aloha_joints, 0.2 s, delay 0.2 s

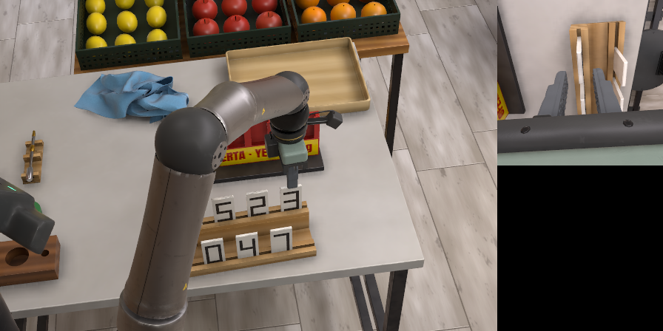R joints 49 20 13 105 -6 56 54, 419 -299 167, 0 0 -100, -100 -5 0, 28. Torso joints 469. Camera -630 -139 1356, 68 -5 -74, -13 -99 -6
[0.858, 0.355, 0.234, 1.827, -0.101, 0.970, 0.940, 0.26, 0.469]

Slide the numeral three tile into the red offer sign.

[0.853, 0.366, 0.228, 1.835, -0.099, 0.952, 0.956, 0.26, 0.469]
